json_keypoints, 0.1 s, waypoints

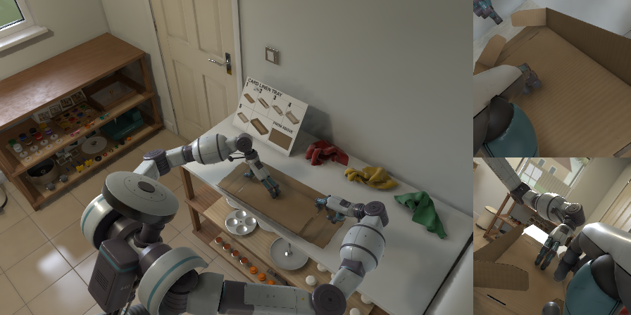R 798 -287 892, -5 49 -87, -8 87 49, 19, tips 24 31 133, 25 86 135, 8 54 93. L 779 77 797, 1 -1 -100, 2 100 -1, 119, tips 21 44 130, 30 -159 130, 6 -161 131. Base. Camera -144 -809 2293, 47 53 -71, 71 -70 -6
{"right": {"points": [803.6, -345.8, 996.5, 799.5, -303.9, 882.4, 796.2, -270.1, 901.6], "thumb": [24.4, 30.8, 133.1], "index": [25.1, 86.3, 135.4], "middle": [8.3, 54.2, 93.0]}, "left": {"points": [778.0, 78.7, 917.0, 780.6, 146.5, 796.0, 777.8, 7.5, 797.9], "thumb": [21.4, 44.4, 129.9], "index": [30.3, -159.5, 130.4], "middle": [5.8, -160.6, 131.0]}, "base": [0.0, 0.0, 0.000]}

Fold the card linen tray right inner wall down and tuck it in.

{"right": {"points": [848.3, -322.4, 1003.3, 846.3, -299.9, 883.8, 843.3, -263.4, 897.1], "thumb": [24.1, 31.1, 133.5], "index": [25.0, 86.6, 135.7], "middle": [8.3, 54.2, 93.1]}, "left": {"points": [779.8, 75.9, 899.5, 781.0, 147.8, 781.1, 778.1, 9.4, 777.9], "thumb": [21.5, 39.9, 133.7], "index": [29.9, -160.3, 130.3], "middle": [5.5, -152.5, 136.7]}, "base": [0.1, 0.0, 0.000]}
